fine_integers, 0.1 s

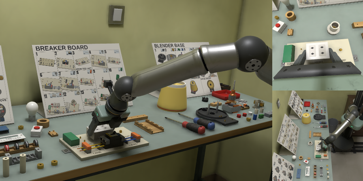R 763 16 40, 37 -44 -82, -76 -65 0, 74. Camera 601 1122 500, 5 -96 -27, -99 -7 9
76266,1588,3967,25172,-11560,7990,7418

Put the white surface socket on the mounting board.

76336,1509,3467,25187,-11571,7969,6441
